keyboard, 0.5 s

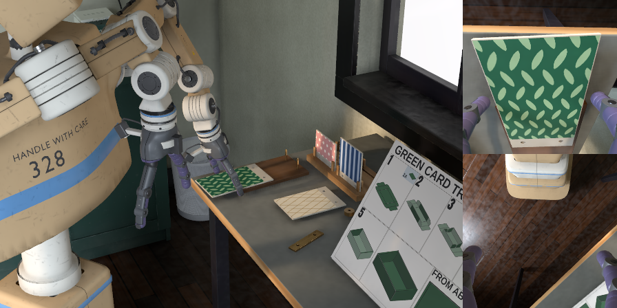R -132 702 1167, 0 100 0, 47 0 88, 126, tips 0 -74 146, 0 74 147. L -30 995 1749, 27 95 14, -47 0 88, 115, tips 0 66 146, 0 -65 147. Base. Camera 1015, -1 46 89, 100 2 0

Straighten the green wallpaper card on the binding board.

L> f1 x10 thumb 0 -5 0 index 0 5 0
